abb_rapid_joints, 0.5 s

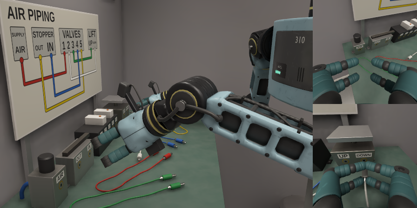R joints -14 19 19 115 8 -41 106, 522 -452 56, 86 -29 -41, -32 -95 0, 0, tips 19 -4 109, 19 6 110, -19 10 111, -19 -10 110. L joints 37 50 -35 106 63 -51 88, 600 171 152, 65 -50 -58, -61 -79 1, 22, tips 19 19 109, 19 -19 109, -19 -19 109, -19 19 109. Torso joints 706. Base. Camera 561 695 380, -11 -96 -25, -99 11 0
T_ROB_R: MoveAbsJ [-13.9,19.0,18.7,115.0,8.2,-41.0,105.6], vmax, fine, tool0;
T_ROB_R: g_MoveTo 0.0;
T_ROB_R: Set_thumb [18.6,-3.6,109.4];
T_ROB_R: Set_index [18.6,6.3,110.4];
T_ROB_R: Set_middle [-18.6,9.6,110.6];
T_ROB_R: Set_ring [-18.6,-9.5,110.3];
T_ROB_L: MoveAbsJ [36.9,50.1,-35.0,106.3,63.5,-51.2,88.3], vmax, fine, tool0;
T_ROB_L: g_MoveTo 21.8;
T_ROB_L: Set_thumb [18.6,19.2,109.1];
T_ROB_L: Set_index [18.6,-18.9,109.4];
T_ROB_L: Set_middle [-18.6,-18.9,109.1];
T_ROB_L: Set_ring [-18.6,19.1,109.0];
Set_torso [706.1];
Set_base [0.0,0.0,0.0];

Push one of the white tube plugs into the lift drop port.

T_ROB_R: MoveAbsJ [-11.3,20.3,17.4,112.3,7.8,-41.1,106.5], vmax, fine, tool0;
T_ROB_R: Set_thumb [18.6,5.3,102.5];
T_ROB_R: Set_index [18.6,-7.7,98.4];
T_ROB_R: Set_middle [-18.6,-4.5,98.5];
T_ROB_R: Set_ring [-18.6,5.3,98.3];
T_ROB_L: g_MoveTo 21.9;
T_ROB_L: Set_thumb [18.6,19.0,109.0];
T_ROB_L: Set_index [18.6,-18.9,109.3];
T_ROB_L: Set_middle [-18.6,-18.8,109.1];
T_ROB_L: Set_ring [-18.6,19.7,109.4];
Set_base [0.1,0.0,0.0];
